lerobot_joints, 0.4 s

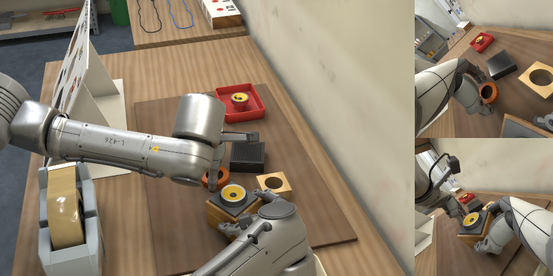R joints 27 2 -28 56 85 -43 -13, 574 108 49, -36 79 -50, 91 41 0, 66, tips 12 10 134, 25 91 136, 7 92 136, -11 92 132. L joints 17 9 -32 74 -20 -91 103, 579 244 38, 0 0 -100, -36 -93 0, 69, tips 12 -8 134, 25 -94 136, 7 -92 136, -11 -43 71. Torso joints 942. Base. Camera 341 -431 668, 25 75 -61, 93 -35 -5
{"right_j1.pos": 26.5, "right_j2.pos": 2.4, "right_j3.pos": -27.7, "right_j4.pos": 56.2, "right_j5.pos": 84.5, "right_j6.pos": -43.4, "right_j7.pos": -12.7, "right_grip.pos": 63, "right_thumb_x.pos": 11.9, "right_thumb_y.pos": 9.6, "right_thumb_z.pos": 133.6, "right_index_x.pos": 24.7, "right_index_y.pos": 91.0, "right_index_z.pos": 135.6, "right_middle_x.pos": 6.6, "right_middle_y.pos": 91.7, "right_middle_z.pos": 135.8, "right_ring_x.pos": -11.4, "right_ring_y.pos": 92.2, "right_ring_z.pos": 131.5, "left_j1.pos": 16.7, "left_j2.pos": 8.5, "left_j3.pos": -31.6, "left_j4.pos": 74.1, "left_j5.pos": -20.3, "left_j6.pos": -91.3, "left_j7.pos": 103.1, "left_grip.pos": 67, "left_thumb_x.pos": 11.5, "left_thumb_y.pos": -7.6, "left_thumb_z.pos": 134.2, "left_index_x.pos": 25.4, "left_index_y.pos": -94.0, "left_index_z.pos": 135.9, "left_middle_x.pos": 6.9, "left_middle_y.pos": -92.2, "left_middle_z.pos": 135.6, "left_ring_x.pos": -11.1, "left_ring_y.pos": -43.1, "left_ring_z.pos": 71.0, "t1.pos": 941.5, "forward.pos": 0.0, "left.pos": 0.0, "turn_left.pos": 0.0}

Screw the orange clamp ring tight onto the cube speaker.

{"right_j1.pos": 26.6, "right_j2.pos": 2.3, "right_j3.pos": -27.6, "right_j4.pos": 55.7, "right_j5.pos": 84.6, "right_j6.pos": -43.4, "right_j7.pos": -13.0, "right_grip.pos": 49, "right_thumb_x.pos": 14.9, "right_thumb_y.pos": 54.6, "right_thumb_z.pos": 122.6, "right_index_x.pos": 22.7, "right_index_y.pos": 64.9, "right_index_z.pos": 131.7, "right_middle_x.pos": 6.6, "right_middle_y.pos": 78.8, "right_middle_z.pos": 134.4, "right_ring_x.pos": -11.8, "right_ring_y.pos": 86.1, "right_ring_z.pos": 131.4, "left_j1.pos": 16.8, "left_j2.pos": 8.4, "left_j3.pos": -31.7, "left_j4.pos": 72.7, "left_j5.pos": -20.4, "left_j6.pos": -90.1, "left_j7.pos": 103.8, "left_grip.pos": 38, "left_thumb_x.pos": 12.6, "left_thumb_y.pos": -17.0, "left_thumb_z.pos": 134.2, "left_index_x.pos": 25.4, "left_index_y.pos": -83.3, "left_index_z.pos": 135.9, "left_middle_x.pos": 6.9, "left_middle_y.pos": -83.9, "left_middle_z.pos": 135.6, "left_ring_x.pos": -11.2, "left_ring_y.pos": -43.8, "left_ring_z.pos": 70.5, "t1.pos": 941.3, "forward.pos": 0.0, "left.pos": -0.1, "turn_left.pos": 0.0}
